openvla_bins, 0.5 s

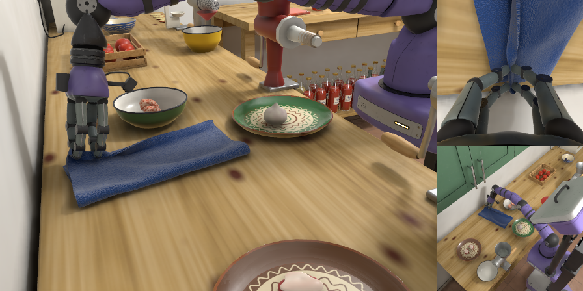R -241 7 734, -5 99 11, 54 12 -83, 0, tips 18 -7 147, 18 9 148, -18 10 148, -18 -8 146. Camera 1211, -4 -89 -46

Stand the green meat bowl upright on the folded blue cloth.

129 122 126 128 128 128 76 128 111 130 128 148 132 128 148 132 128 109 132
